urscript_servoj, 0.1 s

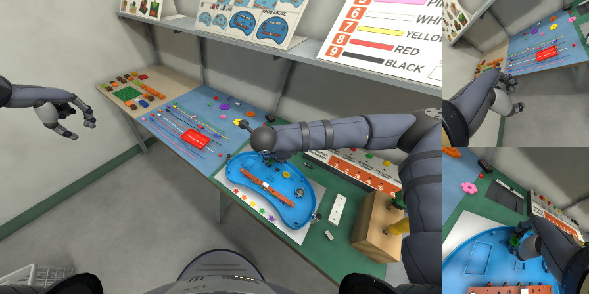R joints 92 37 -107 118 59 -103 139, 477 -190 49, 0 0 -100, 56 -83 0, 15, tips 16 33 124, 23 64 125, 6 63 125, -10 42 59, -21 40 53. L joints 89 90 -60 123 93 -79 21, 421 361 269, 0 0 -100, -97 25 0, 31, tips 15 -23 125, 24 -69 126, 6 -70 126, -10 -41 65, -22 -39 59. Torso joints 603. Base. Head 0 49. Camera 128 0 532, 66 0 -75, 0 -100 0
servoj([1.5985, 0.6372, -1.8693, 2.0664, 1.0297, -1.8057, 2.4266]) # right
rq_move(216) # right
set_thumb([0.016, 0.033, 0.124]) # right
set_index([0.023, 0.064, 0.125]) # right
set_middle([0.006, 0.063, 0.125]) # right
set_ring([-0.010, 0.042, 0.059]) # right
set_little([-0.021, 0.040, 0.053]) # right
servoj([1.5486, 1.5692, -1.0428, 2.1525, 1.6281, -1.3867, 0.3681]) # left
rq_move(171) # left
set_thumb([0.015, -0.023, 0.125]) # left
set_index([0.024, -0.069, 0.126]) # left
set_middle([0.006, -0.070, 0.126]) # left
set_ring([-0.010, -0.041, 0.065]) # left
set_little([-0.022, -0.039, 0.059]) # left
set_torso([0.603])
set_base([0.000, 0.000, 0.0000])
set_head([0.0001, 0.8513])

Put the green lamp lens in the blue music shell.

servoj([1.5884, 0.6221, -1.8859, 2.0719, 0.9995, -1.8223, 2.4536]) # right
rq_move(255) # right
set_thumb([0.016, 0.038, 0.123]) # right
set_index([0.023, 0.061, 0.124]) # right
set_middle([0.006, 0.061, 0.124]) # right
rq_move(172) # left
set_thumb([0.016, -0.024, 0.125]) # left
set_middle([0.007, -0.070, 0.126]) # left
set_little([-0.021, -0.039, 0.059]) # left
set_head([0.0017, 0.8483])
